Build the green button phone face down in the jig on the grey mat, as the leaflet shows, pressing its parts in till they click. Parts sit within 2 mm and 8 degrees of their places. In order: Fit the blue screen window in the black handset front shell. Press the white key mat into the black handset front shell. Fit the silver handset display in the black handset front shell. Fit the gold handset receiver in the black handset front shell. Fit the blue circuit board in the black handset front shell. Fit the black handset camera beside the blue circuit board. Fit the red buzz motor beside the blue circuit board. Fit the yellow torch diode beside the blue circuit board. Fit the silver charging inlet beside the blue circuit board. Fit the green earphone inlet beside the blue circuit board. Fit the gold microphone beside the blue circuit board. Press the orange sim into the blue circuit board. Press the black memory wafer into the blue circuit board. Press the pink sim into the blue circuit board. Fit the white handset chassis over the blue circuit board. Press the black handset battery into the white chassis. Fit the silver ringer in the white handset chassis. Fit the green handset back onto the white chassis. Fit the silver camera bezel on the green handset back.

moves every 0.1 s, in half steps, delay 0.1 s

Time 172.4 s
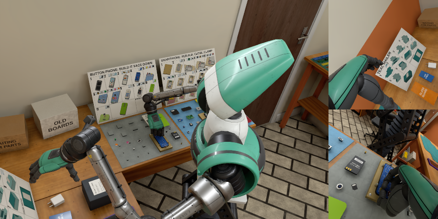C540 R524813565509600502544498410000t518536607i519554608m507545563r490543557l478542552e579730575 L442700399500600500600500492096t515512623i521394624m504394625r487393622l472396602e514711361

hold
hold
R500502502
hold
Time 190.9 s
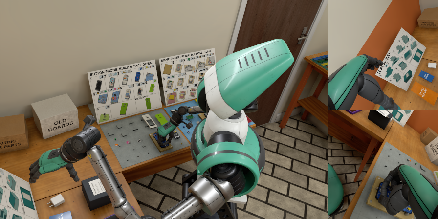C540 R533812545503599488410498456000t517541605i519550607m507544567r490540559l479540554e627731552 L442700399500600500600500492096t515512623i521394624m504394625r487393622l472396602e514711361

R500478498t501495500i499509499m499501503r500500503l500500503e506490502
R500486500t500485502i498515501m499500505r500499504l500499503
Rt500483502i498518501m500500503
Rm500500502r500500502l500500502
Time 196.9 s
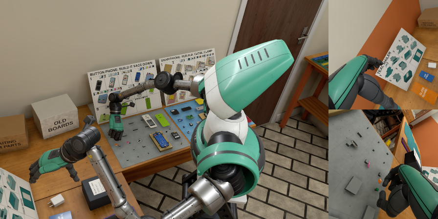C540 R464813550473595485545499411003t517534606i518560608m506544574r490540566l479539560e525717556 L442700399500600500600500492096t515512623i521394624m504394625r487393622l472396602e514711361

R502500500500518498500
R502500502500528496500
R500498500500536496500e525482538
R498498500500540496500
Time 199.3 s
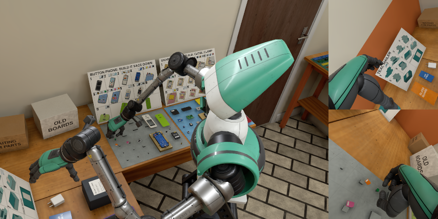C540 R464813552493599508412498453003t517534606i518560608m506544574r490540566l479539560e540701575 L442700399500600500600500492096t515512623i521394624m504394625r487393622l472396602e514711361

R500500500496540498500
R502500500496540500500e510508505
R502498500494540500500e516518507
R504500502494540500500e520522507
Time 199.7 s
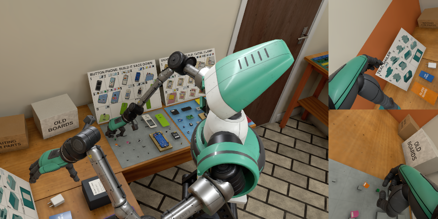C540 R465813552497600506401498484003t517534606i518560608m506544574r490540566l479539560e541702576 L441701399500600500600500492096t515512623i521394624m504394625r487393622l472396602e514711361

R502498502496540500500
R502500500496538500500e514522503
R502500500496538502500
R502502500496540502500
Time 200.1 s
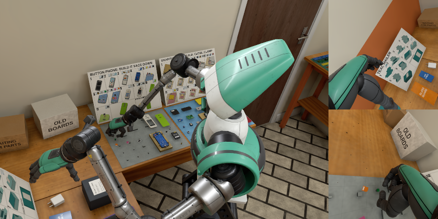C540 R465813552498600502401498512003t517534606i518560608m506544574r490540566l479539560e544706576 L442701399500600500600500492096t515512623i521394624m504394625r487393622l472396602e514711361

R502500500494540502500
R502500500494540502500
R502498500496540502500
R502500498496538502500
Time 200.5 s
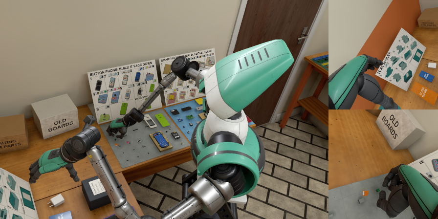C540 R466813552498600499408498540003t517534606i518560608m506544574r490540566l479539560e544708576 L442700399500600500600500492096t515512623i521394624m504394625r487393622l472396602e514711361

R502500498496538502500e483506489
R502500498498540504500
R500498500498540504500
R502500498496540504500
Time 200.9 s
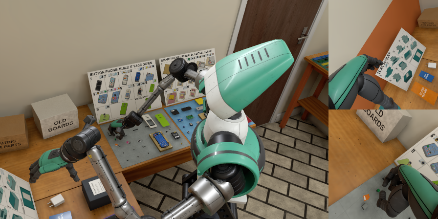C540 R466813552495600497423498564003t517534606i518560608m506544574r490540566l479539560e541710573 L442700399500600500600500492096t515512623i521394624m504394625r487393622l472396602e514711361

R502500500496540504500
R504500498498538504500
R502500498498536502500
R500500498498530502500
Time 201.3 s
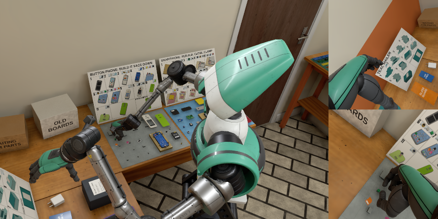C540 R466813552492600496441498581003t517534606i518560608m506544574r490540566l479539560e540712572 L442700399500600500600500492096t515512623i521394624m504394625r487393622l472396602e514711361

R500500498500522502500
R502500500500512502500
hold
hold
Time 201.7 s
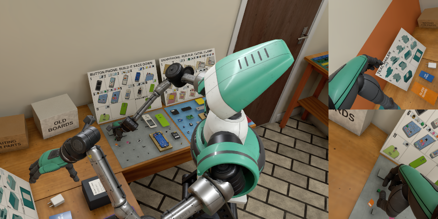C540 R466813552490599497456498590003t517534606i518560608m506544574r490540566l479539560e538714570 L441701399500600500600500492096t515512623i521394624m504394625r487393622l472396602e514711361

R500500500
R498510498
R496522496502500498500e487506487
R498520498
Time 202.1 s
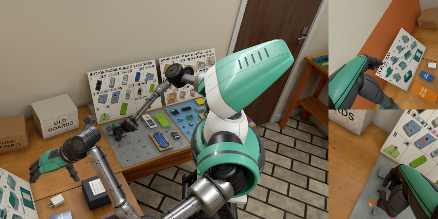C540 R466816551490599497456498590003t517534606i518560608m506544574r490540566l479539560e537715569 L442700399500600500600500492096t515512623i521394624m504394625r487393622l472396602e514711361

R500510500
hold
hold
R500500500
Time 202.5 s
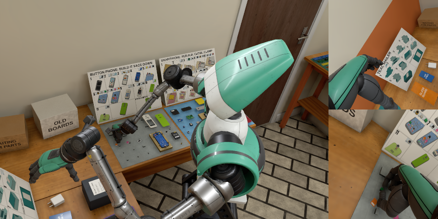C540 R466817551490600497456498590003t517534606i518560608m506544574r490540566l479539560e536716568 L442700399500600500600500492096t515512623i521394624m504394625r487393622l472396602e514711361

hold
Rt500503500i500497500
Rt500505500i500495500
hold
Ri500495500
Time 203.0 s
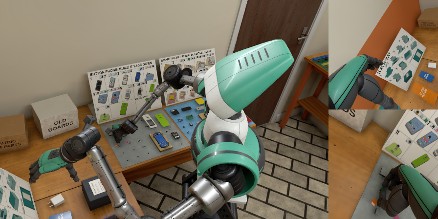C540 R466817551490600497456498590000t517537606i518557608m506544574r490540566l479539560e536716568 L441700399500600500600500492096t515512623i521394624m504394625r487393622l472396602e514711361

Ri500495500
Rt500497499i500499499
Rt501500498i501498497m500500499r500500499l500500499
Rt501502498i501497497m500500497r500500497l500500497
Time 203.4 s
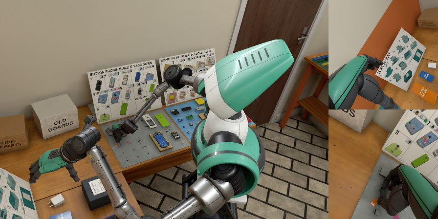C540 R466817551490600497456498590000t517537606i519554608m506543574r490540566l479539560e536716568 L442700399500600500600500492096t515512623i521394624m504394625r487393622l472396602e514711361

Rt501505498i501495498
Rm500500497r500500497
Rm500500497r500500497l501501498
R500498500m500500497l501501498
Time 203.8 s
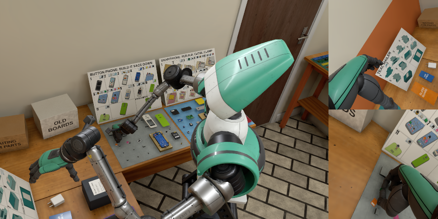C540 R466817551490600497456498590000t518536606i519554608m506544570r490540562l479539557e536716568 L442700399500600500600500492096t515512623i521394624m504394625r487393622l472396602e514711361

R500496500m500500497r500500497l501501498
R500494500m500500497r500500497l500500498
R500490500
R500484500m500500497r499501498l500500498
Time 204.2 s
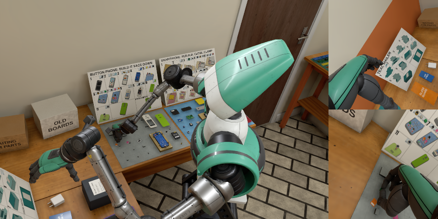C540 R466816551490600497456498590000t518536606i519554608m506544566r491540559l479540554e536715568 L441700399500600500600500492096t515512623i521394624m504394625r487393622l472396602e514711361

R500480500
R500486500
Rm500501498r500501499l500501499
hold
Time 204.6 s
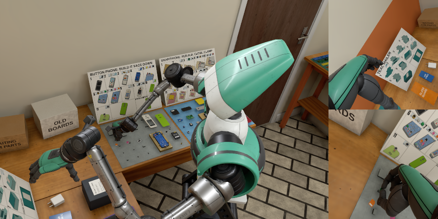C540 R466813551490600497456498590000t518536606i519554608m507544563r490541557l478541552e537714569 L442700399500600500600500492096t515512623i521394624m504394625r487393622l472396602e514711361

hold
R510484499r500501499l500501499
R524468496
R549468494
R571480491e540480531
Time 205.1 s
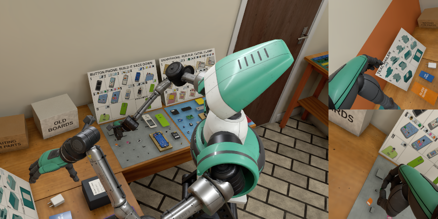C540 R468810551490600498456498590000t518536606i519554608m507545562r490542556l478542551e539712571 L441701399500600500600500492096t515512623i521394624m504394625r487393622l472396602e514711361

R589490490e546482531
R599494487e550486530
R605498486e552488528
R607498486
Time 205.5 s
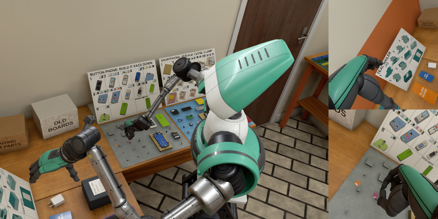C540 R485807549490599498456498590000t518537606i519554608m507545562r490542556l478542551e548709577 L442700399500600500600500492096t515512623i521394624m504394625r487393622l472396602e514711361

R607500488
R605502486
R605504486
R603506486498502500500
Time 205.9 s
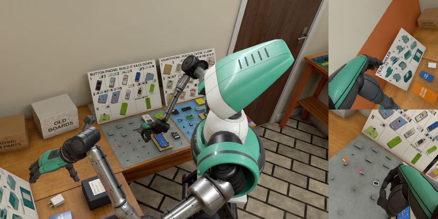C540 R510807546490599497456498590000t518537606i519554608m507545562r490542556l478542551e561708582 L442700399500600500600500492096t515512623i521394624m504394625r487393622l472396602e514711361

R595508489
R583512490
R561520492500500498500
R536526495
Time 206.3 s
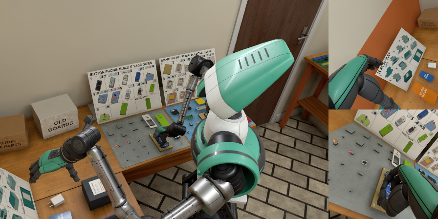C540 R528809544490599497457499590000t518537606i519554608m507545562r490542556l478542551e567708584 L442700399500600500600500492096t515512623i521394624m504394625r487393622l472396602e514711361

R516518497
hold
R500500500
hold
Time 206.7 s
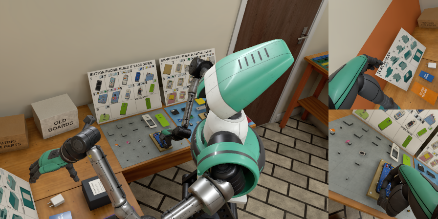C540 R531812543491600497457499590000t518537606i519554608m507545562r490542556l478542551e566710583 L442700399500600500600500492096t515512623i521394624m504394625r487393622l472396602e514711361

hold
R500504500500504500500
R500508500500506500500
hold
R500502500502502500500
hold
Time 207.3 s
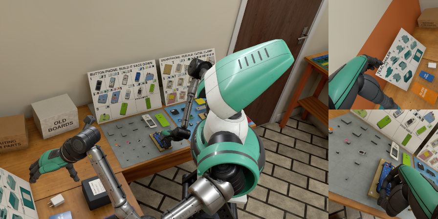C540 R531813543491600497459499591000t518537606i519554608m507545562r490542556l478542551e565711583 L441700399500600500600500492096t515512623i521394624m504394625r487393622l472396602e514711361

hold
R500500502
R500502502
R500504500
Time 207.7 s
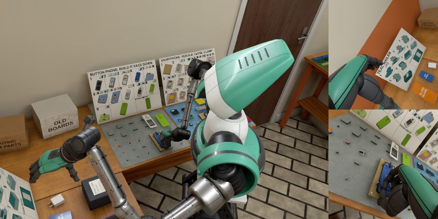C540 R531813544490600498459498591000t518537606i519554608m507545562r490542556l478542551e565711582 L442700399500600500600500492096t515512623i521394624m504394625r487393622l472396602e514711361

R500504500
hold
hold
hold
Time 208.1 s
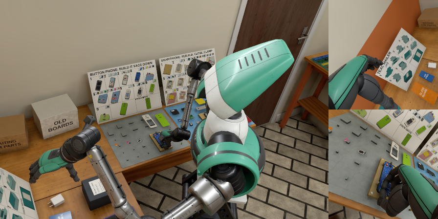C540 R531814544490600498459498591000t518537606i519554608m507545562r490542556l478542551e565712582 L442700399500600500600500492096t515512623i521394624m504394625r487393622l472396602e514711361

R500502500
hold
hold
R500500498498500500500
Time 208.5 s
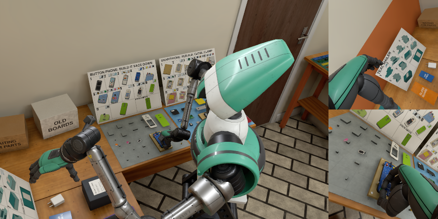C540 R531814544490600498459498591000t518537606i519554608m507545562r490542556l478542551e565712582 L442700399500600500600500492096t515512623i521394624m504394625r487393622l472396602e514711361

R502502500
Re508504501
R500504500
R500502500t500504498r500501500
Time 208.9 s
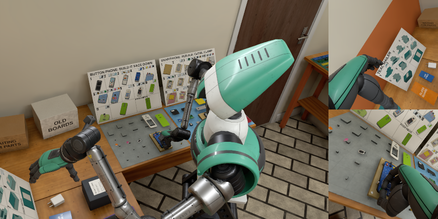C540 R531814544490599497460499591000t518537606i519554608m507545562r490542556l478542551e566712583 L442701399500600500600500492096t515512623i521394624m504394625r487393622l472396602e514711361

R500498500t500503499i501496498
Rt500501500i500499500r499500500
Rt500499500i500501500r500499500
Rt500498500i500502500
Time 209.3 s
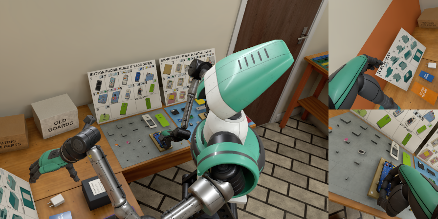C540 R531814544491600497460499591000t518536606i519553608m507545562r490543556l478542551e566712583 L442700399500600500600500492096t515512623i521394624m504394625r487393622l472396602e514711361

Rt500497500i500503500
Rt500497500i499506500m500499504r500499504l500498503
Rt500499500m500499506l500499503
Rm500501507r500497504l501498506
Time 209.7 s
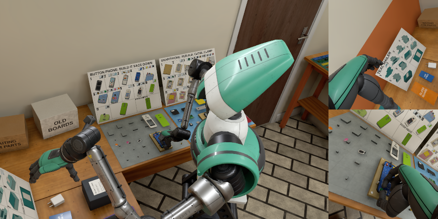C540 R531814544490600497459499591002t518534606i519558608m507544564r490541558l478541552e566712583 L442700399500600500600500492096t515512623i521394624m504394625r487393622l472396602e514711361

R500498500m500500506r500499505l501500503
R500496500m500500506l500500503
R500494500m500499504r500501503l500500502
R500490500r500500502
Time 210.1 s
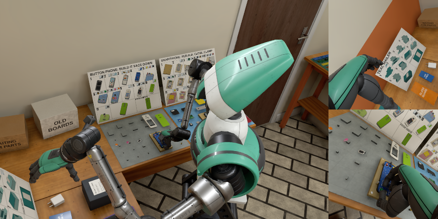C540 R531814544490600497459499591003t518534606i518560608m507544572r490540563l478540557e566712583 L442700399500600500600500492096t515512623i521394624m504394625r487393622l472396602e514711361

R500488500r500500502
Rl500500501
hold
hold
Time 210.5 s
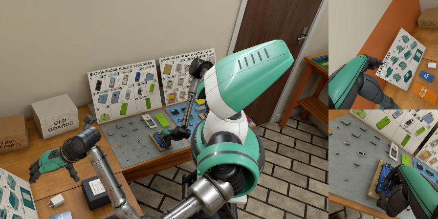C540 R531812544490600497459499591003t518534606i518560608m507543574r490540566l478540559e567711583 L442700399500600500600500492096t515512623i521394624m504394625r487393622l472396602e514711361

R502494500500496504500t500504500i500495500l501499501
R502490500498492506500
R502496500498494506500i501495500
R502506500t500502501i501495500
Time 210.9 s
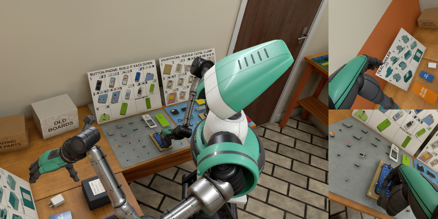C540 R531811544488599496456498590000t518537606i519556608m507543574r490540566l479539560e569709584 L442700399500600500600500492096t515512623i521394624m504394625r487393622l472396602e514711361

R500512500i501495500
R500512500t500502500
R500508500t500504500
R500506498t500505500
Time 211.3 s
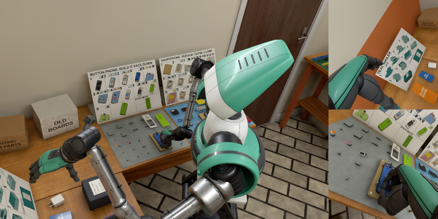C540 R531813543487599496456498590000t518539607i520552608m507543574r490540566l479539560e568711583 L441700399500600500600500492096t515512623i521394624m504394625r487393622l472396602e514711361

R500506500t500501499i500498499
Rt501506496i501493495m500500499r500500498l500500499
R500506502t502511492i503487491m500500497r500500497l500500497
R500504500t503516489i504484488
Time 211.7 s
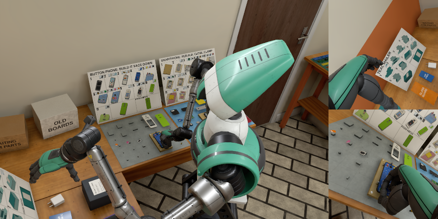C540 R531814543487599496456498590000t518540606i519551607m507543573r490540564l479539558e568711583 L442700399500600500600500492096t515512623i521394624m504394625r487393622l472396602e514711361

R500498500i503485490m500500497r500500497l501500497
R500492500m500500497r500500497l501501498
R500486502m500500497l501501498
R500484500t502516490i503486490r500500498l500500498
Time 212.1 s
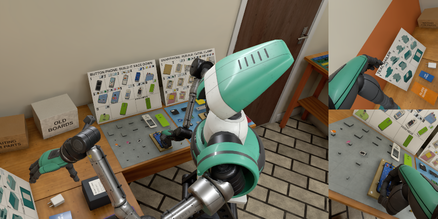C540 R531812543487599496456498590000t518540606i520550607m507544569r490540561l479540555e569710583 L441700399500600500600500492096t515512623i521394624m504394625r487393622l472396602e514711361

R500480500t501509494i501494494m499500500r499500500l501500500
R500480500t500496499i499508499m500499503r500500503l500500502
R500486500t499485500i497515500m500500506r500500504l500500502
Rt499483502i496518502
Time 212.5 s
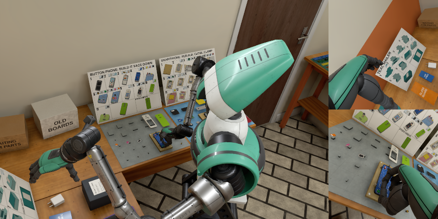C540 R532809543487599496456498590000t518537605i520557606m506543571r490540563l479540556e570708584 L442700399500600500600500492096t515512623i521394624m504394625r487393622l472396602e514711361

R500498500i497513502r500500502l500500502
Rr500500502
R502500500t501503500i501496500l500499503
R514500505t501505500i501495500
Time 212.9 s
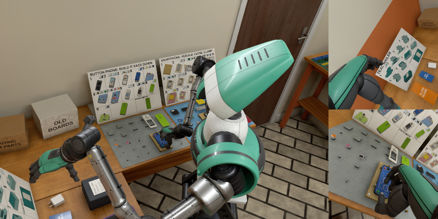C540 R532809543487599496456498590016t517525607i517569608m506544574r490540565l479539558e570708584 L442700399500600500600500492096t515512623i521394624m504394625r487393622l472396602e514711361

R529500512500500498500i501495500
R556504524502500496500t500503500i500495500
R580508534i500495500
R595508539502500498500t500502500
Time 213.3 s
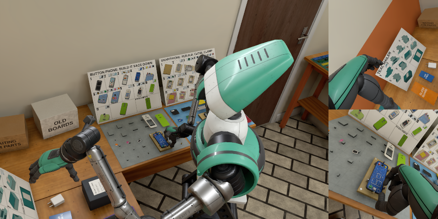C540 R542810548489599497456498590007t518530607i518561608m507543574r490540566l479539560e576705585 L441701399500600500600500492096t515512623i521394624m504394625r487393622l472396602e514711361

R591508539500500498500t500503500
R570514529500500496500t500503500
R545520519t500501499i500497499
R520516507i500500499
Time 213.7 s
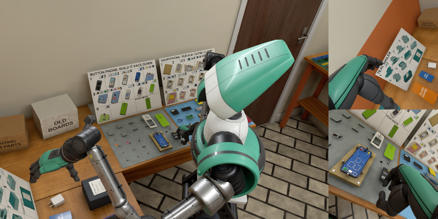C540 R557812554491600497456499590003t518533607i518559608m507543574r490540566l479539560e582701586 L442700399500600500600500492096t515512623i521394624m504394625r487393622l472396602e514711361

Rt500501500i500501500
hold
hold
R500510498
R498522496
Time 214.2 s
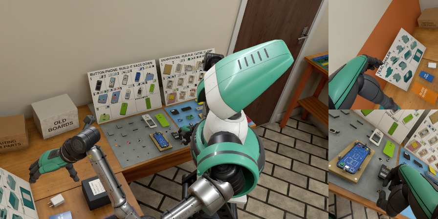C540 R557813555491600497456499590003t518534607i518560608m507544574r490540566l479539560e581702586 L442700399500600500600500492096t515512623i521394624m504394625r487393622l472396602e514711361

R498522498
R498512500
hold
hold
